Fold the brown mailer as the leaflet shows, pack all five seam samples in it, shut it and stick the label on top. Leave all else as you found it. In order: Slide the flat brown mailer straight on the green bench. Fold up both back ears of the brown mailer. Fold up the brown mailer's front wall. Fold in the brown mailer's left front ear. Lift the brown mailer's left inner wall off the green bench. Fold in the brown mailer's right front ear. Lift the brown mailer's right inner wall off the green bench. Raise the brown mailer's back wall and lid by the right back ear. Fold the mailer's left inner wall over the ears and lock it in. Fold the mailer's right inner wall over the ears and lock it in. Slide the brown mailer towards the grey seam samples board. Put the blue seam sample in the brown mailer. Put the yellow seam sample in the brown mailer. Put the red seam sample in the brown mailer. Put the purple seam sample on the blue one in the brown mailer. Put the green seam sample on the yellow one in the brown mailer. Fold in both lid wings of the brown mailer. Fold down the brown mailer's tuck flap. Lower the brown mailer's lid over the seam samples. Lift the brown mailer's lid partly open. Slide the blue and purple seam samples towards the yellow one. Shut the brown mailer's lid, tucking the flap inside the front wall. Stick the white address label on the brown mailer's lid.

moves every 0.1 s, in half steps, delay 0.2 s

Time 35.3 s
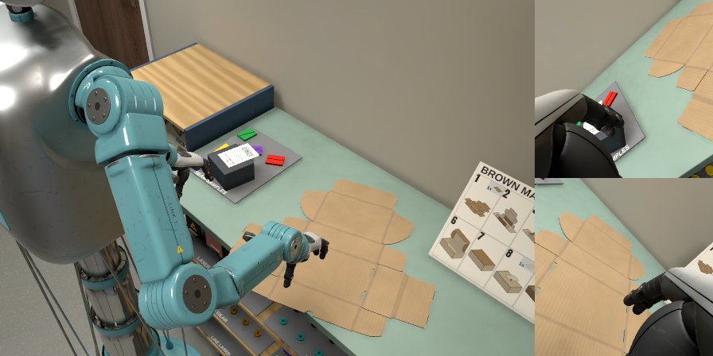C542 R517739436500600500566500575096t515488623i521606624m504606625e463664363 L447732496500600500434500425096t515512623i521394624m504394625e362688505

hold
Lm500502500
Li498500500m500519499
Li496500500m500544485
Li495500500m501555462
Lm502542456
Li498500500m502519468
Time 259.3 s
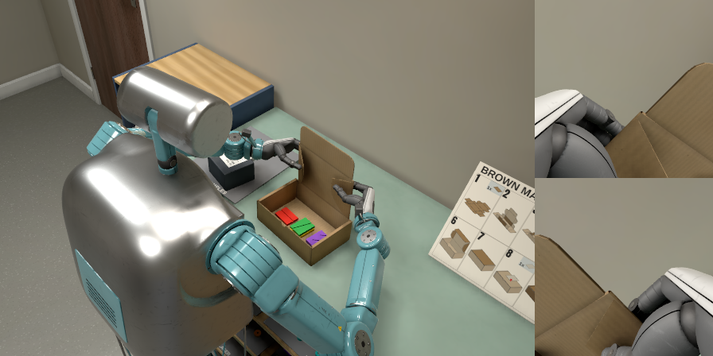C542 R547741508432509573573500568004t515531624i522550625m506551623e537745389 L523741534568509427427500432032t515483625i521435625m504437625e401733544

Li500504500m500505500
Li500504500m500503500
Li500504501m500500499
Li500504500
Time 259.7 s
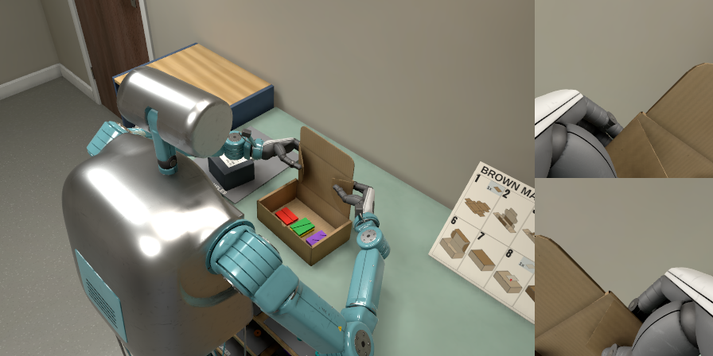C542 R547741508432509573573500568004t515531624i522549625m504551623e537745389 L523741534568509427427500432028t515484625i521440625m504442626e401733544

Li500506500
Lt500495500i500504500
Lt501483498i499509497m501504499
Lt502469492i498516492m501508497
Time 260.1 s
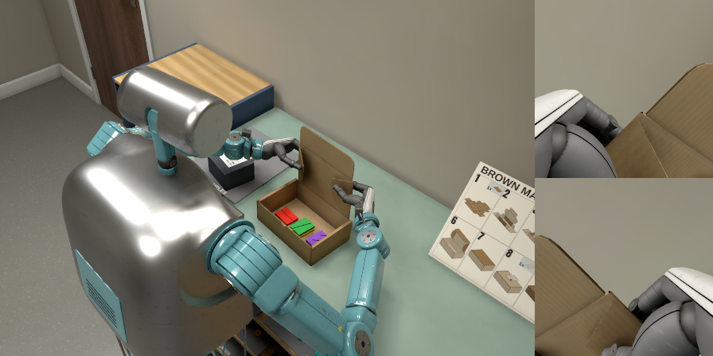C542 R547741508432508573573500568004t515531624i522549625m504551623e537745389 L523741534568509427427500432026t515484625i522443626m504441625e401733544

Lt504462487i498523488m501511495
Lt503473489i498520489
Lt503476490i499523488m500510496
Lt502476490i498524488m500510496
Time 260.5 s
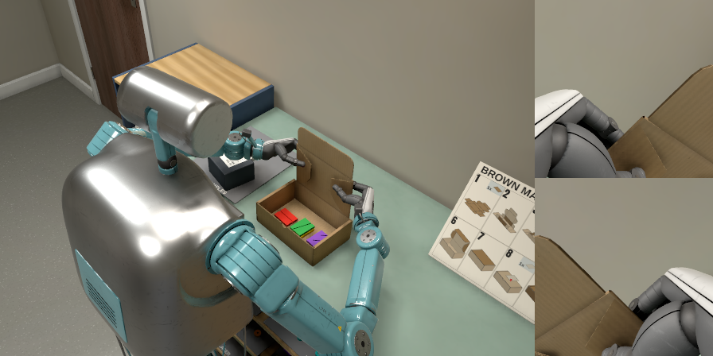C542 R546741508432508573573500568004t515531624i522549625m504551623e537745389 L523741534568509427427500432003t516466622i520449624m505448623e402733544

Lt502475490i497524488m500511496
Lt503474489
hold
Lt503472488
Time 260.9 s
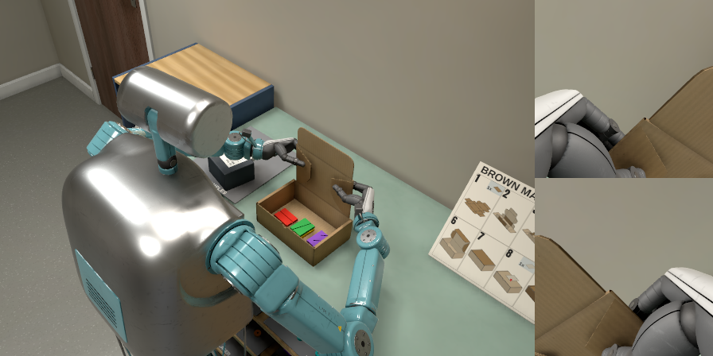C542 R546741508432509573573500568004t515531624i522549625m504551623e537745389 L523741534568509427427500432002t515468623i521452624m503450624e401733544

hold
Rt504533485i497479489m500490494
hold
hold
hold
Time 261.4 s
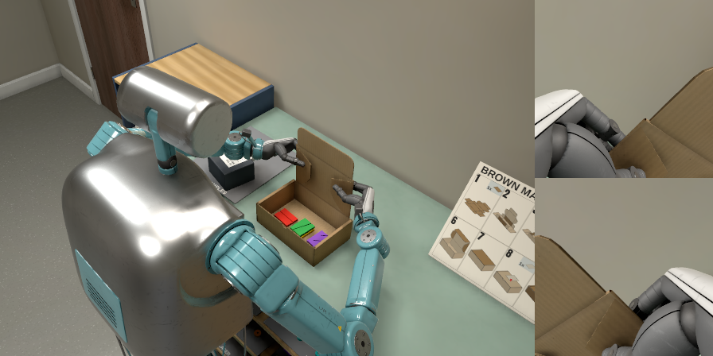C542 R546741508432509573573500568004t514531624i521549625m502551623e537745389 L523741534568509427427500432002t515468623i521452624m502450624e401733544

hold
hold
Lt502472488i497521488m503510494
hold
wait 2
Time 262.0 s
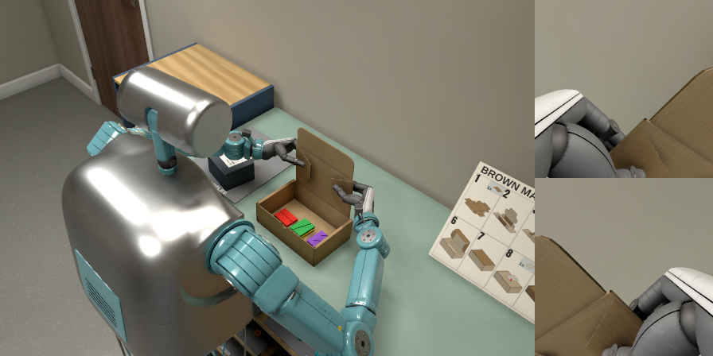C542 R546741508432508573573500568004t514531624i521549625m502551623e537745389 L523741534568509427427500432002t516468623i521452624m507450623e401733544

R504502495t503527490i498483492m503492495 L497500500502500499500t501477491i497517491m497508495
R504502489502500496500t501511497i499493497m501497498 L494500499503500498500t500491497i499507497m498503498
R505502486504502495500t500499500i500501500m499500500 L493500501505500496500t500501500i500499500m501500500
R506502485505502496500t500499500i500501500m499501500 L492500503505500496500t500501500m502499500
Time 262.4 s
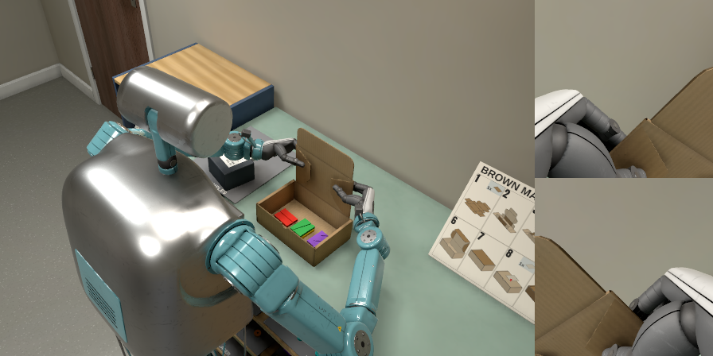C542 R546741508432509573573498569005t515531624i521550625m503551623e537745389 L522741533568509427427501432003t516469623i522451625m506450624e401733544

R508500484505500496500t500498500i500501500m499502500 L491500505504500495500t500501500i500498500m501498500
R505500486504500495500i500502500 L491500502504500495500t500501500i500498500m501498500
R503500488t500496499i500507500m499506499 L491500502504500495500t500503500i500492500m501492500
R505500484503500498500t500492499i500517499m500512500 L490500503505500496500t500509500i500481500m500483501
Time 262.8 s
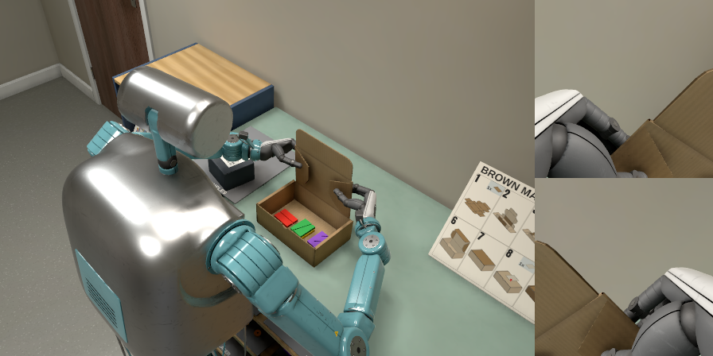C542 R548741505433509573573494568011t515527624i521553626m501554623e534747387 L521742534568509427427505432010t516472624i522448625m508447624e400736542

R514500476t500487499i500522498m501519500 L483500513t499509500i499480499m497482500
R524500469t501481499i499525496m504525500 L474500525t499508500i499482498m497490500
R530500467t501481500i500519499m503521501 L469500532i499496500m497498500
R530500467t500484501i500516501m502517502 L467500533t500500501i500503501m498501501
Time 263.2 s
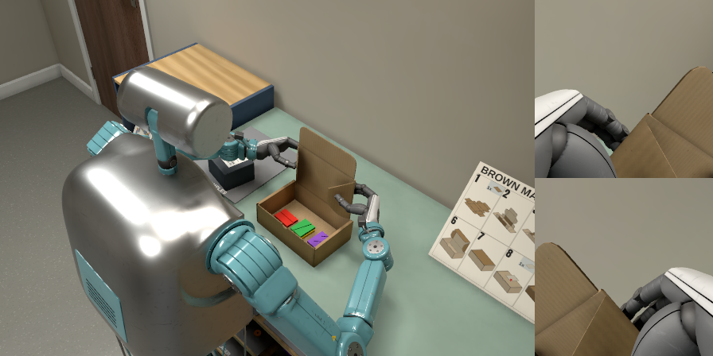C542 R551741500433509574573492568045t515514624i521575624m502573624e533747384 L517742536568509428427508432038t515482624i521427624m506429624e396737541

R528500468498500501500t500487501i500511502m501514502 L466500529499500498500t500496501
R526498472495500504500t500493500i500509501 L466498519499496498500t500494500
R521492484488500514500t500499500 L463494491498482497500t500494500
R515486496480500523500t500502500i500502500e546454477 L461486462496470495500t500496500
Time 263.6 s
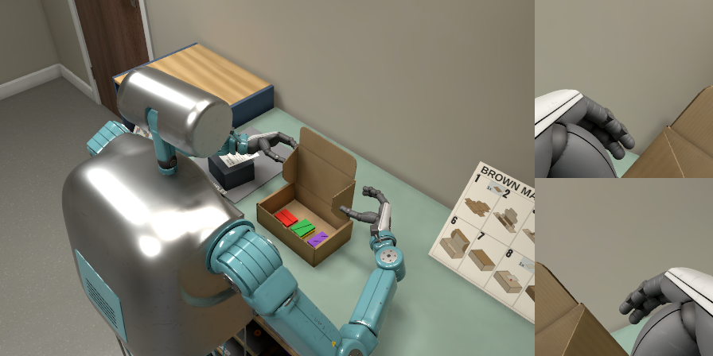C542 R557741493433509574573494568082t515496624i521593625m504594626e534746380 L510741542569509428428508431035t515480625i521430625m504430625e391736539

R508484501475500527500 L458482446495464494500
R510484503474500528500 L459482443495464494500
R511486504474500528500 L459484443495464494500
R511484504474500528500 L462484448495466494500
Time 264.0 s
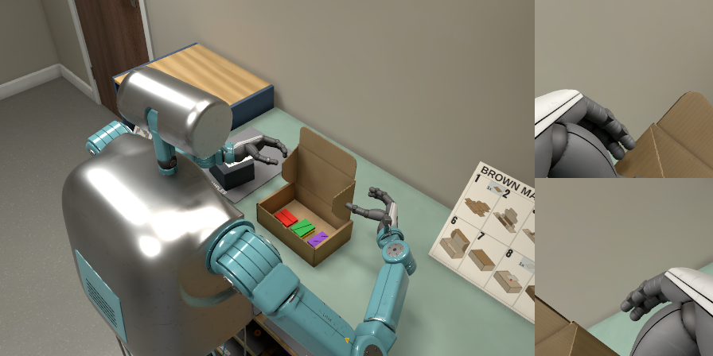C542 R559738493431508572572519567082t515498624i521595625m504595626e544735376 L501738533585504448447508415031t515476625i521430625m504430625e377738532

R511484504475500527500 L477488467496478495500
R511484504474500528500
R511486504474502528500
R509484505474502528500
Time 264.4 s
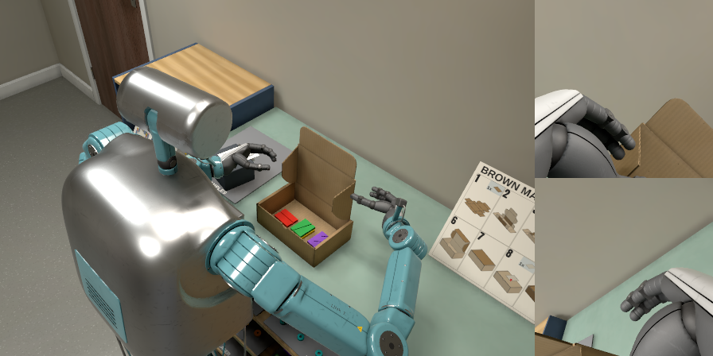C542 R561735493429507570565546560082t515498624i521595625m504595626e551726378 L496735527593500463463507408031t515476625i521430625m504430625e372742524

R508484504474500528500
R510484503474500528500
R511484504475500527500 L500500500
R509484505475500527500
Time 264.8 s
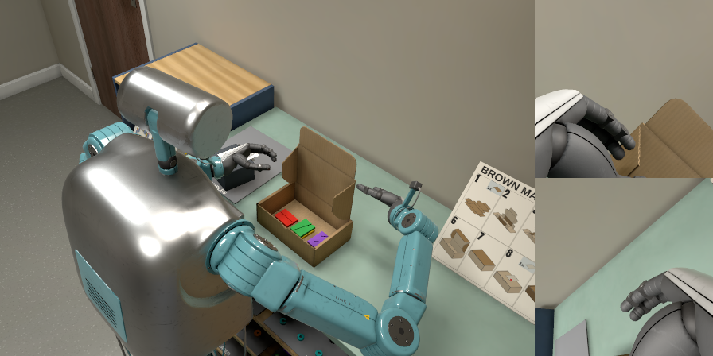C542 R563731494429506570553570548082t515498624i521595625m504595626e555720382 L496735527593500462462507408031t515476625i521430625m504430625e372742524

R509484505474500528500
R511484504474500528500
R509484505476500528500
R508486504477500526500
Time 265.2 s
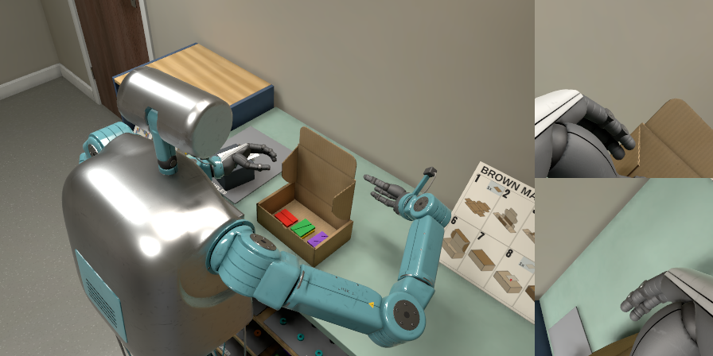C542 R566728495428504569536587533082t515498624i521595625m504595626e558716389 L496735527593500462462507408031t515476625i521430625m504430625e372742524

R504490502485500517500
hold
R500500500
hold
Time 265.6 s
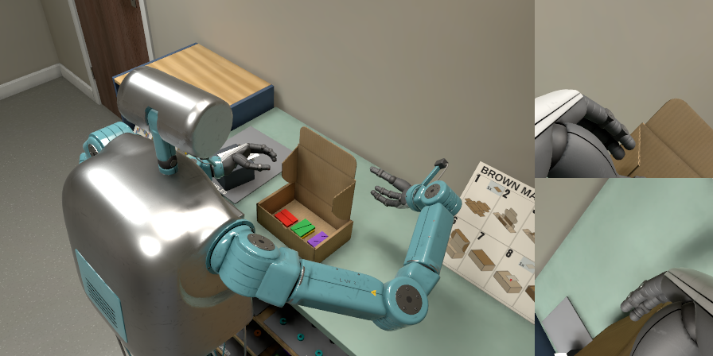C542 R567726496427502569524594523082t515498624i521595625m504595626e560714393 L496735527593500462462507408031t515476625i521430625m504430625e372742524

R496500505498500501500 L503500498500498500500t500497500i500502500m500503500
R480504523492500509500 L516500485499484498500t500495500i500504500m500505500
R462506545485500517500 L528498471496472498500t500495500i500504500m500505500
R453508557480500520500e501492557 L535498463496466498500t500495500i500505500m500505500
R451506558479500522500 L537500463496466498500t500495500i500505500m500505500
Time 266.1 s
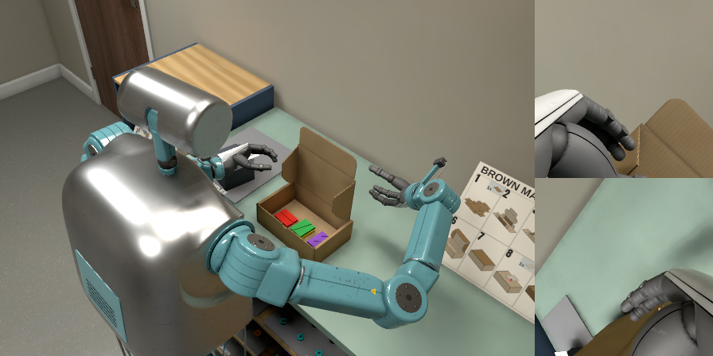C542 R564726499427502569520596519082t515498624i521595625m504595626e560714399 L499735525595499469470507405024t515473625i521433625m504434626e377747520

R453506557480500520500 L537498463496466498500i500505500
R455506553482502519500 L539498462496466498500t500497499i500502499m500502499
R473504534489502511500 L539498462496466498500t500490497i499506498m500504498
R491502512495500504500 L543498461496468498500t500499500i500501500m499500500
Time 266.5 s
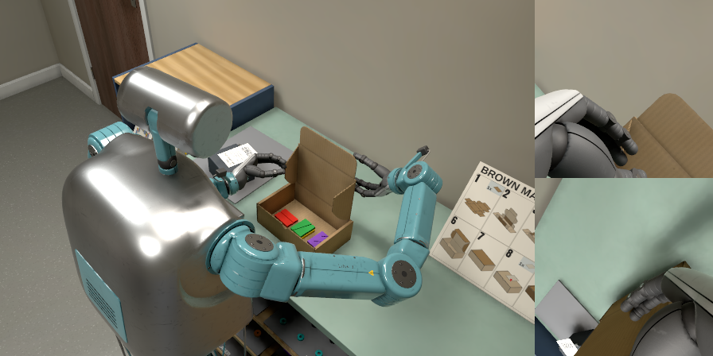C542 R553727512427500568505600505082t515498624i521595625m504595626e558713412 L507735518600497495495504400014t516468625i521439625m504439625e392760502

L555498460496474498500m500499501
L568498460496484498500e591502447
R500500500 L581498460e592492482
L587498463500498500500e598484515
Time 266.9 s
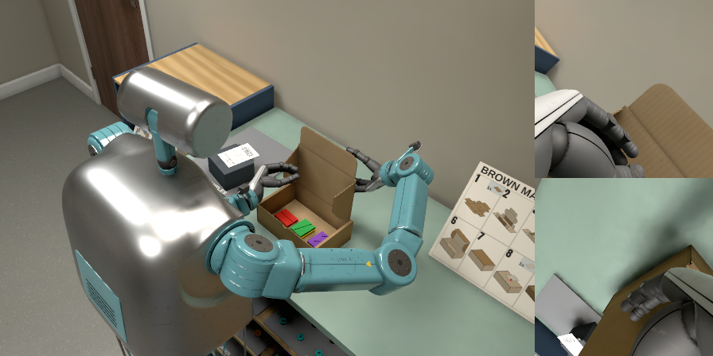C542 R551728514427500569501600501082t515498624i521595625m504595626e558712414 L518734510599496516516501401010t515465624i521440625m504440625e411763486

L588498467e597476531
L581500477e589472533
L562500502e565472535
L543500522e541478539
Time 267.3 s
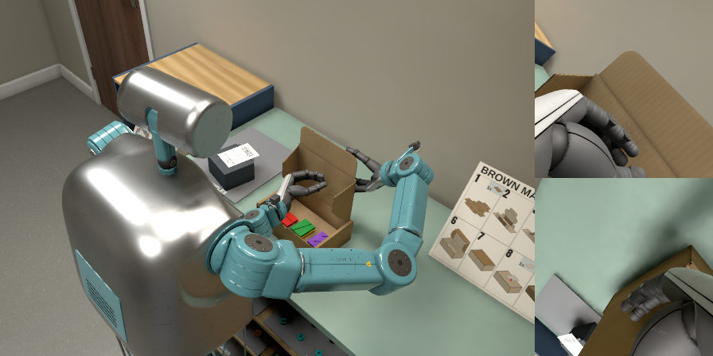C542 R551728514427500569501600501082t515498624i521595625m504595626e558712414 L536734503598495519519501402011t515466624i521440625m504440625e432758490

L520500520e519486528
hold
L500500500
hold
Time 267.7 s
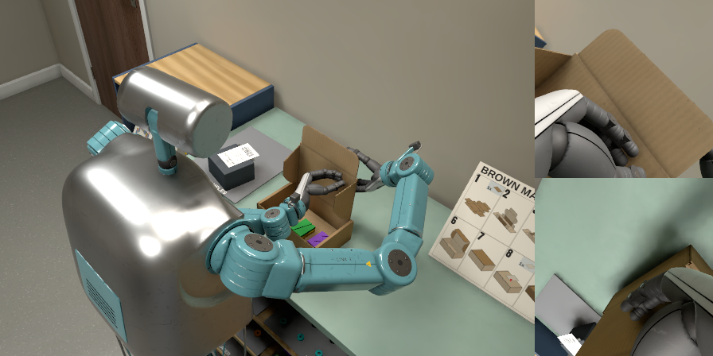C542 R551728514427500569501600501082t515498624i521595625m504595626e558712414 L544734506598495518519501402011t515466624i521440625m504440625e437755495

R499500498
R486500488
R474500477503500498500
R477502477511500489500
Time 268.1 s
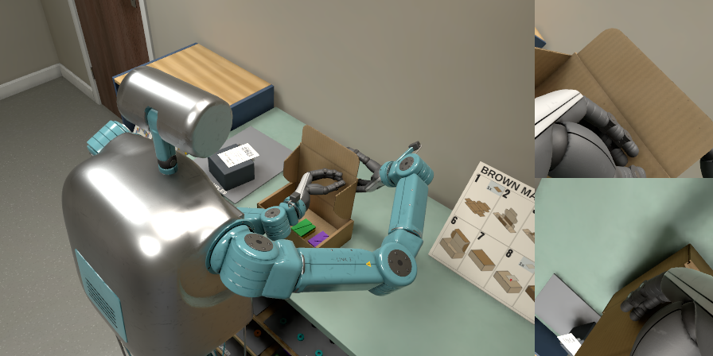C542 R550728513427500569501600501082t515498624i521595625m504595626e558713412 L544734505598495518518501402011t515466624i521440625m504440625e437755495

R479502483520498480500 Lm499498501
R482504486523498474500 Li500498501m499496501
R482508486525498473500t497501500 Lm499495502
R482512486525498473500t495501500m497501499 Lm499494502
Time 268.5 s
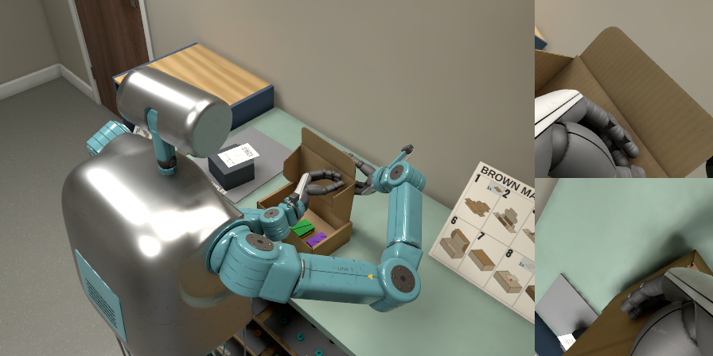C542 R547728510428501569515598514083t519498624i521595625m507595626e559715403 L543733505598495519519501402008t515466624i521442624m504444624e437755495

R482516486525498473500t493501500m496501499 Li500495502
R483522488525498473500t491502500 Li500493502m500493503
R486526488525498473500t490502500m495502500 Lm500492503
R486530488524498472500t489503499 Li500492502m500492503
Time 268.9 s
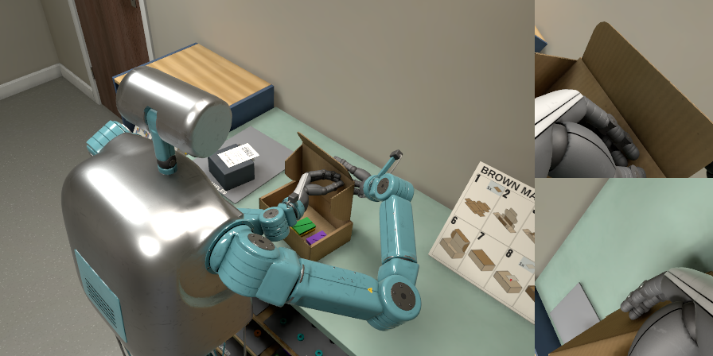C542 R544729508428503570535588532083t521497624i521595625m506595624e557719395 L543733505598495518518501402008t515466624i521444624m504443624e437755495

R487532487523498474500t488503500m496500501 L505502506i500492502m500492503
R490524490513498485500t489503499 L493510501503500490500i501491502m500492503e495500516
Rt490502499 L476518496502500480500m500491503e485502529
R499510498m498498500e502496496 L455524497502504480500i501493502e462510532
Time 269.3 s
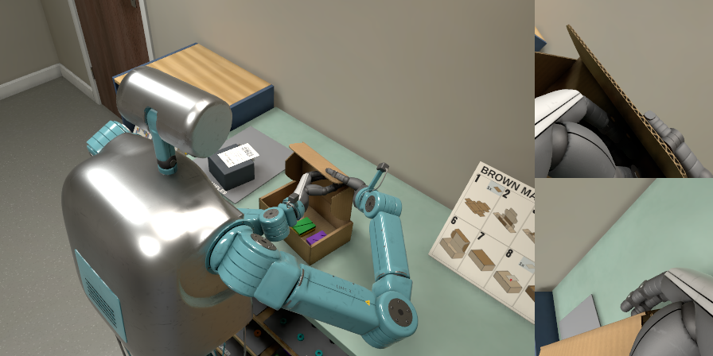C542 R542733506429504570549574545083t515498624i521595625m503597625e555723389 L542734504598492518518501402011t515466624i521440625m504440625e436755496

R502508499500500500500t495504500m499498500 L438522498503510488500
Rt497505501 L423522499502516493500i500503500m500503500
Rt498506501 L420520501502518499500i499506499m500506499
Rt499506501 L430518498506520505500m500506498
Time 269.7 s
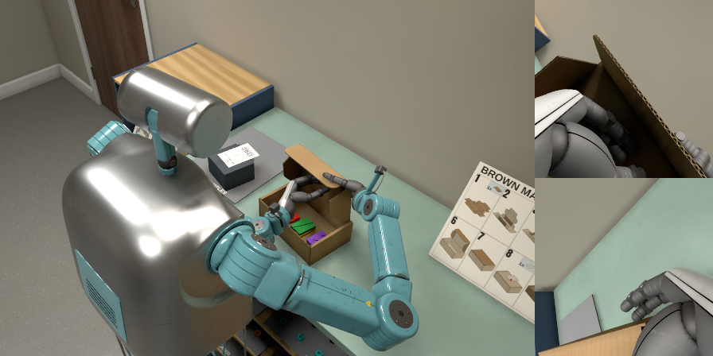C542 R542733506429504570549574545085t511496623i521595625m502596625e555722389 L530739503598483511511501401017t515466624i522434627m504434627e424758504

Rt500507501m501499500 L447518493511520511500
Rt501508501 L463518488516520518500i500501499
Rm502499500 L473516485520522520500
Rt500508501 L476514486522522521500
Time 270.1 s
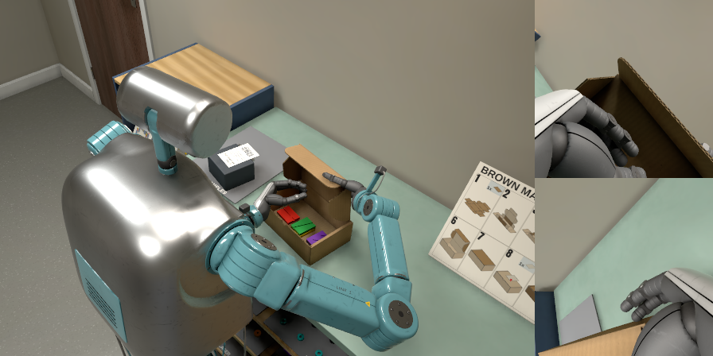C542 R542734506429504570549574546084t512496624i521595625m502595625e555722389 L517743501599491496496508400012t515466624i521440626m504439625e408757513

Rt500508501 L477514487520522522500
Rt500508501 L478514484520522522500
L478514484520520522500
Rm501500500 L478514484521520524500
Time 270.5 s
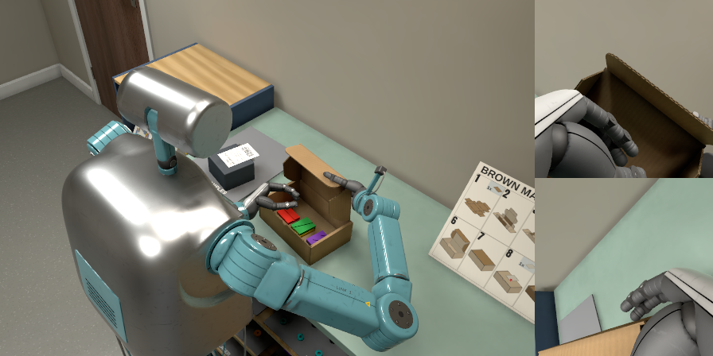C542 R542734506429504570549574546082t514498624i521595625m504595625e555722389 L512747497597509479478521405012t516466624i521440625m504439625e400753522

Rt499507501 L479514483523522523500
L479514483520522522500
L479514483520522522500
Rm499500500 L481516485522522521500
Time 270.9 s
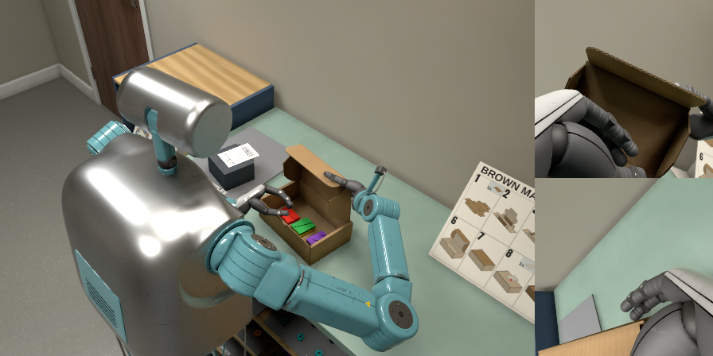C542 R542733506429504570549574546081t515499625i521595625m505595625e555722389 L507751493590530468459530414012t516466624i521440625m504439625e396747529

L483516485523522520500
L486516485525520516500
L489516489525520513500e507470532
Rt498505500 L490518490526520510500e510470530
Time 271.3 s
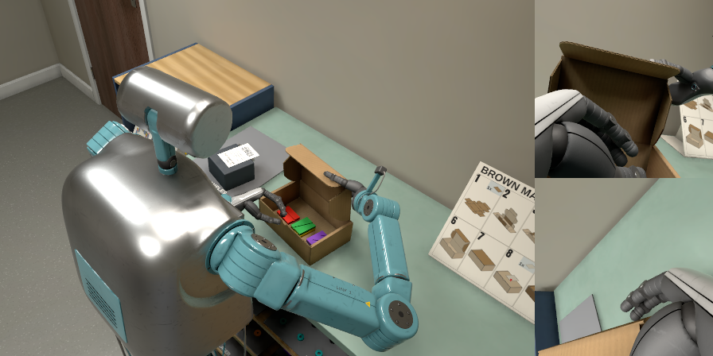C542 R542733506429504570549574546081t516499625i521595625m504595625e555722389 L503755490579548462442537428012t516466624i521440625m504439625e395741536

L493518491529520508500
L495518491531518504500
Rt498505501 L499520493531518501500
L499520493531518501500
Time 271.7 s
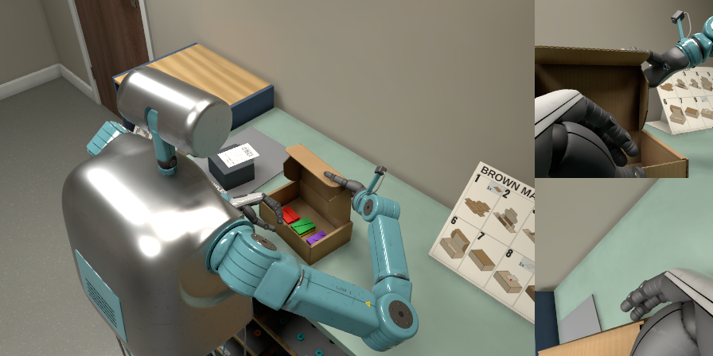C542 R542734506429504570549574546081t516499624i521595625m504595625e555722389 L501759487570561463430547446012t516466624i521440625m504439625e396736541

L499520493531520501500
L499520493533520500500
Rt497505500 L499520493533518500500
L499518493533518500500
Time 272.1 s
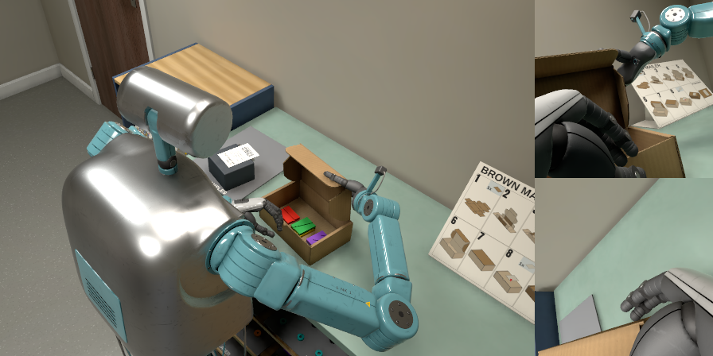C542 R542734506429504570549574546081t516499625i521595625m504595625e555722389 L500764486565569469424557469012t516466624i521440625m504439625e399733543

L499520493533520500500
L499520493532520498500
Rt497504500 L501520492532518498500
L501520492533518500500
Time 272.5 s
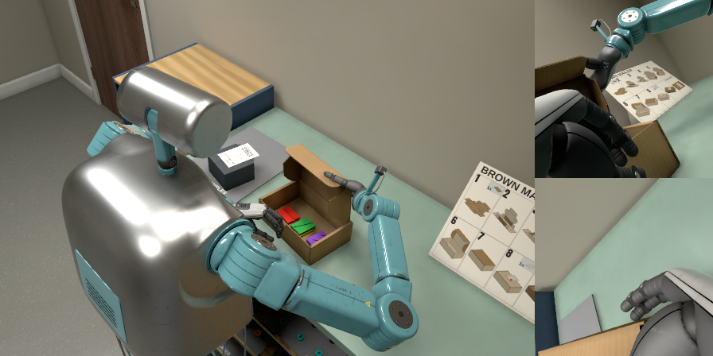C542 R542734506429504570549574546082t515499624i521595625m504595625e555722389 L500768485562575478422563495012t516466624i521440625m504439625e402731546

L499520493530518500500
L499512496518512501500
Rt497505501 L499504498
hold
